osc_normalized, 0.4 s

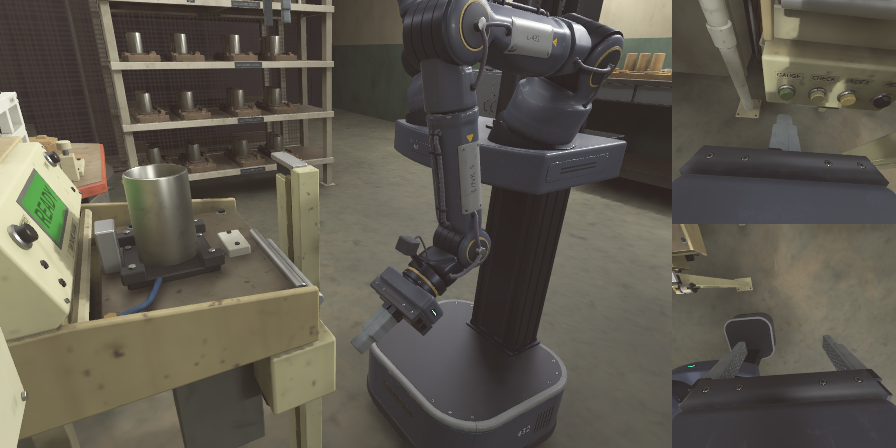R 400 -385 1149, 0 0 -100, 0 -100 0, 110. L 534 266 665, 82 0 -57, 0 -100 0, 0. Camera 811 698 1074, -44 -81 -38, -88 47 1

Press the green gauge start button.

[0.000, 0.000, 0.000, 0.000, 0.000, 0.000, -1.00, 0.059, 0.001, -0.001, 0.000, 0.000, 0.000, 1.00]
